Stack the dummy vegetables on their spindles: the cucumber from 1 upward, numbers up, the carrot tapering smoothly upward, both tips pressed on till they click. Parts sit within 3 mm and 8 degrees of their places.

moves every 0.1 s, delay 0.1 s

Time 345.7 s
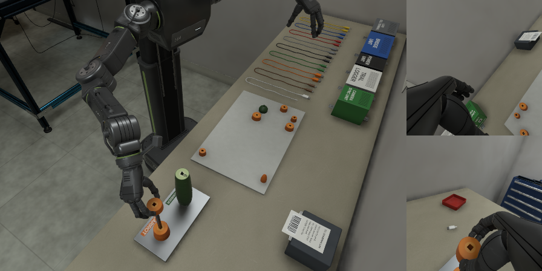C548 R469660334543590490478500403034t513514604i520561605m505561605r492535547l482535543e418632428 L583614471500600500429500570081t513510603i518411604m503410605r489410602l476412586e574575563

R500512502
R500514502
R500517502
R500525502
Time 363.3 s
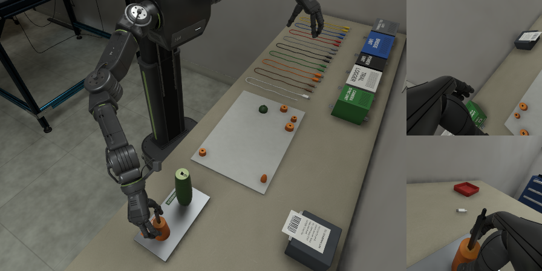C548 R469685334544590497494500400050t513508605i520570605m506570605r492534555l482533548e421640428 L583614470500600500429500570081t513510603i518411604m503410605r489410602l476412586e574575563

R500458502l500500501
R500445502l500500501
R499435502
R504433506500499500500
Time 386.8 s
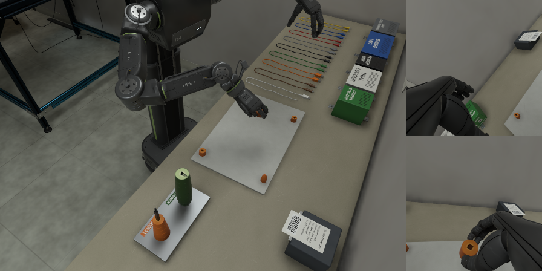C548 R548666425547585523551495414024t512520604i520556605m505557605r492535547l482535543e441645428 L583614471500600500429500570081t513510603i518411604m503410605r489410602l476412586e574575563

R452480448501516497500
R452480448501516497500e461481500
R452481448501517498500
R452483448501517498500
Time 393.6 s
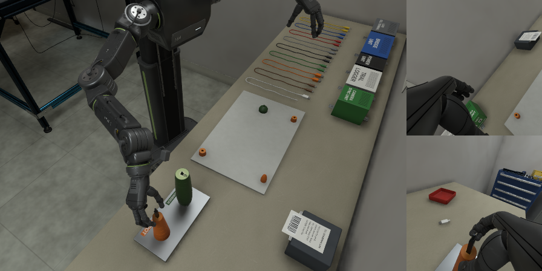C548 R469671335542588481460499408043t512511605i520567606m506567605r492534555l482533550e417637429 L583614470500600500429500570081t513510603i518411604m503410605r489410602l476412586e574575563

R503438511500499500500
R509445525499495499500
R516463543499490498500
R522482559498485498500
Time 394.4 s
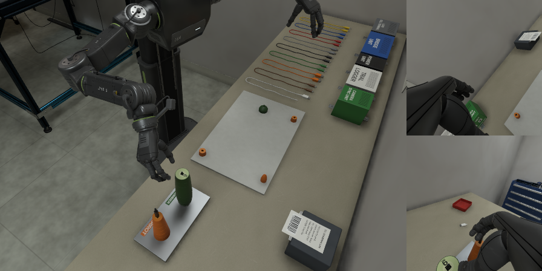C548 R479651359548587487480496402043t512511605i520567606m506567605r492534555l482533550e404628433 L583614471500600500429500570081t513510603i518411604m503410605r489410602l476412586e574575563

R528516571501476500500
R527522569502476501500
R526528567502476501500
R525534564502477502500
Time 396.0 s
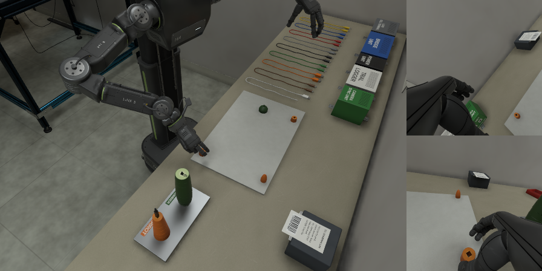C548 R500694410542588521546500411043t512511605i520567606m506567605r492534555l482533550e399635437 L583614471500600500429500570081t513510603i518411604m503410605r489410602l476412586e574575563

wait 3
R500507501t500505500i500495500m500495500
R500515500
R500519500t500505500i500494500m500495500
R500516501t500505500i500494500m500495500
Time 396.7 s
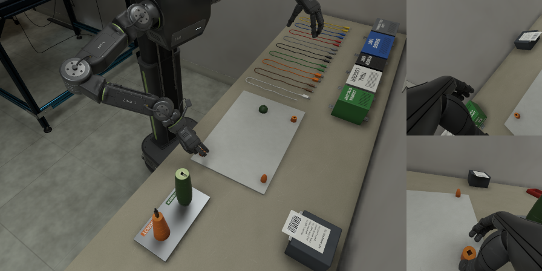C548 R500696410542588521546500411036t512515605i520563606m506563605r492534555l482533550e399636437 L583614471500600500429500570081t513510603i518411604m503410605r489410602l476412586e574575563

R500510502t500504500i500493500m500495500
Rt500504500i500493500m500495500
R499501501t500505500i500493500m500495500
Rt500505500i500493500m500495500
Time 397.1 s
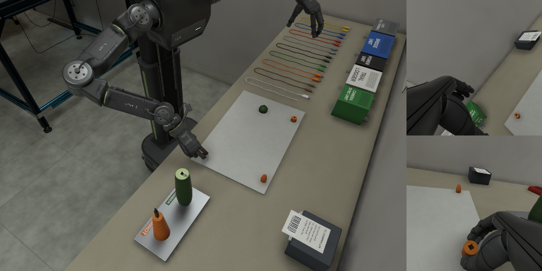C548 R500700410542588521546500411025t513519605i520555606m506558605r492534555l482533550e400638437 L583614470500600500429500570081t513510603i518411604m503410605r489410602l476412586e574575563

Rt500500499i500498499m500497500
Rt500506499i499496499m500498499
Rt501512497i499495498m499497498r500500498l500500498
Rt501516496i498493498m499495498
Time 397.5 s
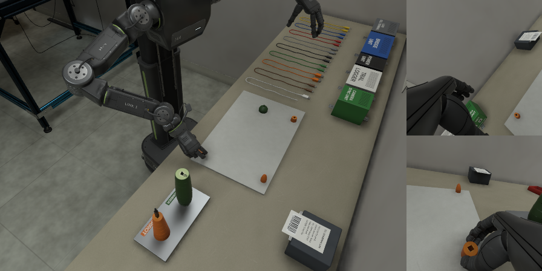C548 R499700410542588521546500411022t513519605i520552606m506555606r492534555l482533550e400638437 L583614471500600500429500570081t513510603i518411604m503410605r489410602l476412586e574575563

Rr500500497l501500498
Rt501515496i499492497m500493498l501500498
Ri499491497r500500498
Rr500500498l500500498
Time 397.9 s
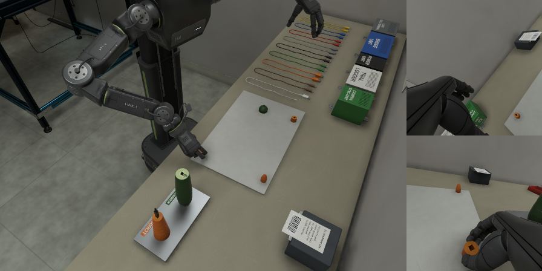C548 R499700410542588521546500411019t512522604i520552606m505555605r492534552l483533548e400638437 L583614471500600500429500570081t513510603i518411604m503410605r489410602l476412586e574575563

hold
R500498502r500500498l500500498
R500494502
R500487501r500500498l500501498
R500476500
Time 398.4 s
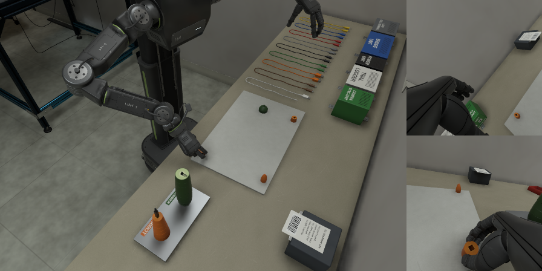C548 R499700410542588521546500411019t512522604i520552606m505555605r492534550l482533545e400638437 L583614471500600500429500570081t513510603i518411604m503410605r489410602l476412586e574575563

R499464499500501500500
R497451495500502500500r499501499l500501499
R494443488500504500500
R491440479500506500500
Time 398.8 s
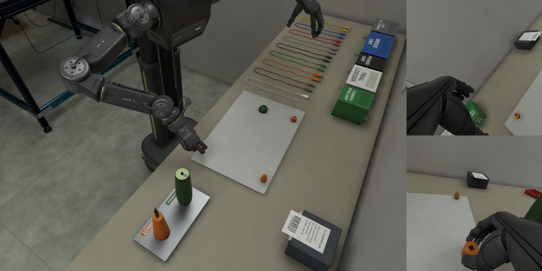C548 R499690409542588521545500411019t512522604i520552606m505555605r492534548l482534543e398633437 L583614470500600500429500570081t513510603i518411604m503410605r489410602l476412586e574575563

R488441470500507500500
R484445462500508500500r500501499l500501500
R482450457500508500500
R480455452500509500500
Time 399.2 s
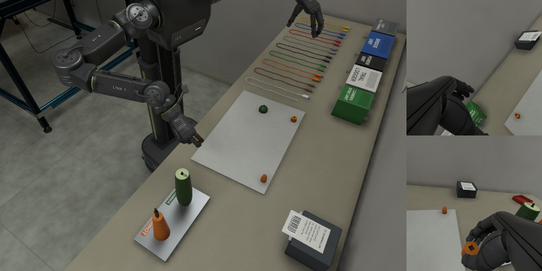C548 R496672400543588518538500408019t512522604i520552606m505555605r491535547l482535543e396627438 L583614471500600500429500570081t513510603i518411604m503410605r489410602l476412586e574575563

R478459448500510500500
R477465445500510500500
R476471442499510500500
R475478440499511500500
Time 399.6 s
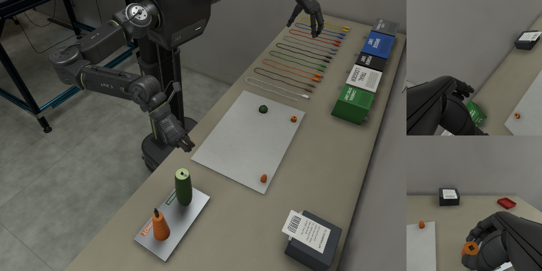C548 R489658384545588514529501404019t512522604i520552606m505555605r491535547l482535543e396625437 L583614471500600500429500570081t513510603i518411604m503410605r489410602l476412586e574575563

R475483439499511500500
R474489438499511500500e523505487
R474494437499510500500
R474497436499509500500
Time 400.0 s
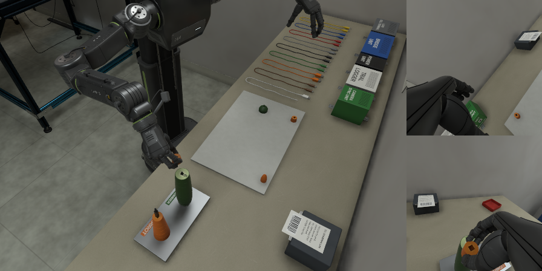C548 R481652364546588509518501402019t512522604i520552606m505555605r491535547l482535543e401627434 L583614470500600500429500570081t513510603i518411604m503410605r489410602l476412586e574575563

R474501437499509500500
R477508444499508501500
R481515454499507501500
R487520469
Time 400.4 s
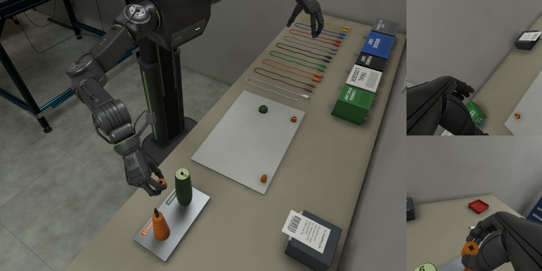C548 R473652343547588505509501400019t512522604i520552606m505555605r491535547l482535543e413629429 L583614470500600500429500570081t513510603i518411604m503410605r489410602l476412586e574575563

R492520482
R496515492
hold
hold
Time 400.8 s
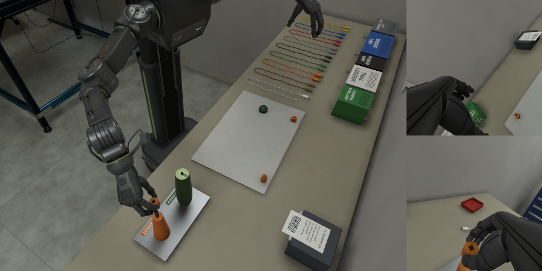C548 R469658335547588504506501400019t512522604i520552606m505555605r491535547l482535543e420630427 L583614470500600500429500570081t513510603i518411604m503410605r489410602l476412586e574575563

hold
hold
hold
R501500502498501502500
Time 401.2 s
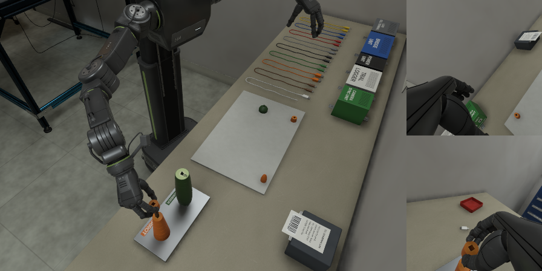C548 R469659335547588503505500400019t512522604i520552606m505555605r491535547l482535543e420631427 L583614471500600500429500570081t513510603i518411604m503410605r489410602l476412586e574575563

R502501501497501504500
R502504501498501504500
R501507502
R501509502
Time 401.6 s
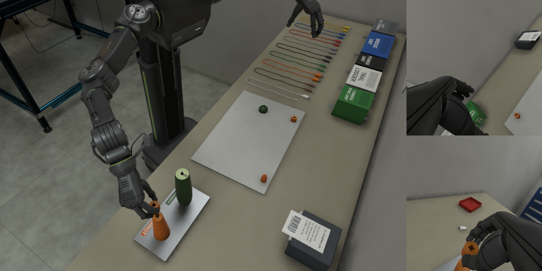C548 R470660334544590501504499400019t512522604i520552606m505555605r491535547l482535543e420631427 L583614471500600500429500570081t513510603i518411604m503410605r489410602l476412586e574575563

R500510502
R500511502
R500512502
R500516502
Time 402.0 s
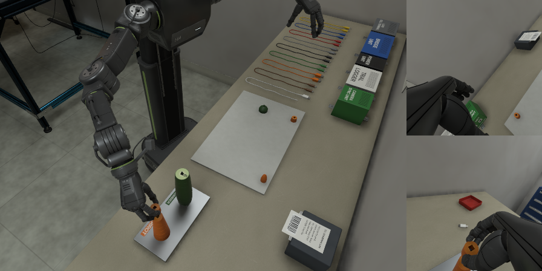C548 R470664334543590501504499400019t512522604i520552606m505555605r491535547l482535543e420632427 L583614470500600500429500570081t513510603i518411604m503410605r489410602l476412586e574575563

R500519502
R500517502
R500514502
hold
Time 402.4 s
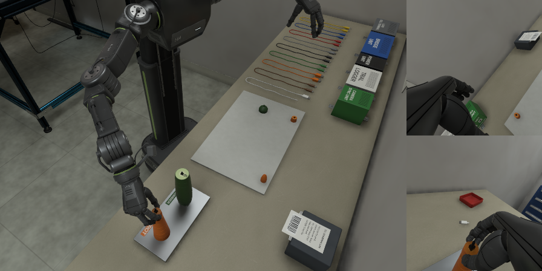C548 R470670334543590501504499400019t512522604i520552606m505555605r491535547l482535543e421634427 L583614470500600500429500570081t513510603i518411604m503410605r489410602l476412586e574575563

hold
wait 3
Rt501507499i499496499m500496499
Rt500501500i500499500m500499500
Rt500499500i500501500m500501500
